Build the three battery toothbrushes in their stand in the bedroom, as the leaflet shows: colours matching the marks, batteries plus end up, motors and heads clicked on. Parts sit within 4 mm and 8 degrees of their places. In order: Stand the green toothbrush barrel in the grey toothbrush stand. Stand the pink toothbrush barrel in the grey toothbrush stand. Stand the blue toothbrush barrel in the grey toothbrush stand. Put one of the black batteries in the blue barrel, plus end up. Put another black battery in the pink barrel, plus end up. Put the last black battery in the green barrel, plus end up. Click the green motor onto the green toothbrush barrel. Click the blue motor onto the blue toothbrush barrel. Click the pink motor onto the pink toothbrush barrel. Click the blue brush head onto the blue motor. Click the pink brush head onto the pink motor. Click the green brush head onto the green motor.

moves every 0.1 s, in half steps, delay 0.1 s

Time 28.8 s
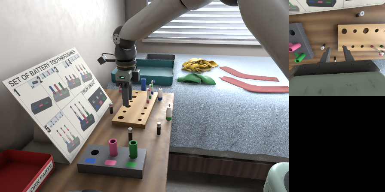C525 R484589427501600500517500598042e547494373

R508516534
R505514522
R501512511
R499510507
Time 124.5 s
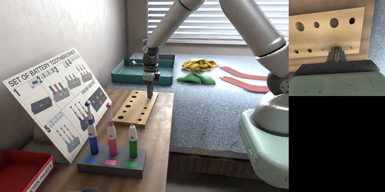C525 R505609478501600500524500597013e558489436

R499456498
R498442492
R496424475
R494414452499502498500
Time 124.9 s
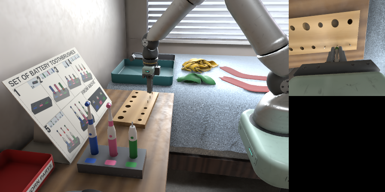C525 R505598476500600500524500597012e564484431

R489422425499510498500
R486438406500520500500
R485456391500536500500
R486468384500550500500
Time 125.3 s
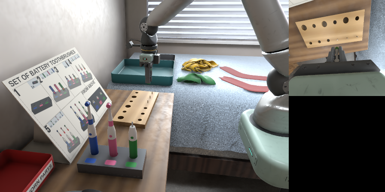C525 R502582459500600500536500593012e572477419

R483476378499558498500
R481480378499560498500
R478482377500558500500
R478480377498558501500
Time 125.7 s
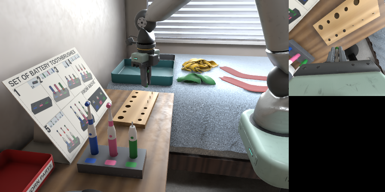C525 R499577432501600500572499570012e575474408

R479478378498560501500
R479480378500560500500
R480482380500560500500
R482482384498560501500
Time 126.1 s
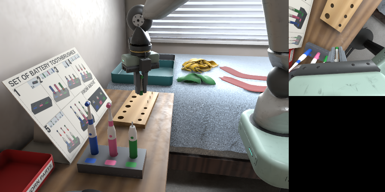C525 R494572402501600500597499526012e576474399

R483486392498556501500
R485490400500548500500
R487496417500536500500
R490502436498522501500
